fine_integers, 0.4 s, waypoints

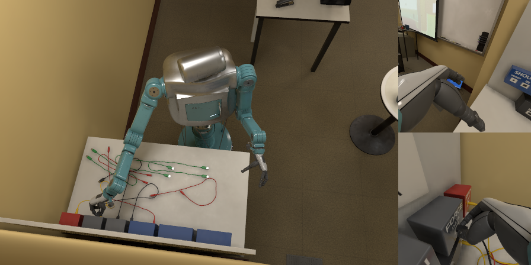R 594 -631 175, 62 -21 -76, -29 -96 2, 2, tips 12 36 123, 16 59 125, 6 45 63. L 529 197 192, 53 -62 -58, -76 -64 0, 96, tips 15 12 123, 21 -106 124, 4 -106 125. Base. Camera 881 -65 1781, -38 1 -92, 14 99 -4
59404,-63129,17492,28066,-4069,10334,150,1195,3559,12301,1563,5939,12532,643,4479,6272,52888,19701,19223,22586,-10497,11704,9600,1518,1199,12309,2121,-10567,12424,411,-10620,12530,0,0,0

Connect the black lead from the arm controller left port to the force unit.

59254,-63026,17287,28088,-4005,10387,0,1802,6742,10815,2280,2523,10701,639,4477,6281,52959,19695,19183,22592,-10493,11692,9600,1513,1197,12310,2123,-10566,12424,411,-10619,12530,0,0,0
